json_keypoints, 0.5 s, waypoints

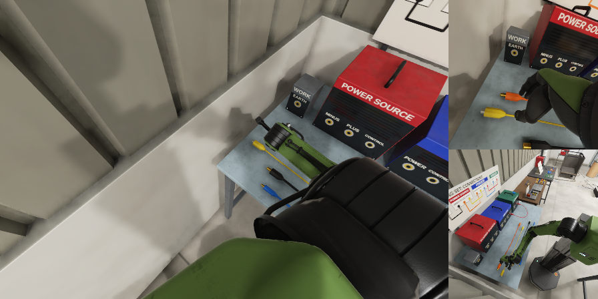R 394 -464 103, 28 4 -96, 2 -100 -4, 36, tips 14 21 124, 24 72 125, 6 72 125, -10 40 66. Base. Head -33 58. Camera 108 -38 800, 44 -29 -85, -55 -84 0
{"arm": {"points": [361.0, -468.7, 217.8, 393.4, -435.7, 103.5, 394.7, -491.6, 101.5], "thumb": [14.5, 21.4, 124.0], "index": [23.8, 72.3, 125.3], "middle": [6.1, 72.5, 125.2], "ring": [-10.1, 40.3, 66.0]}, "base": [0.0, 0.0, 0.000], "head": [-0.577, 1.013]}

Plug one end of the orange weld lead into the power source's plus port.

{"arm": {"points": [383.9, -528.0, 170.0, 425.8, -486.6, 61.4, 444.0, -542.9, 63.1], "thumb": [14.5, 20.2, 124.0], "index": [23.8, 73.4, 125.3], "middle": [6.1, 73.6, 125.2], "ring": [-10.1, 40.3, 65.5]}}
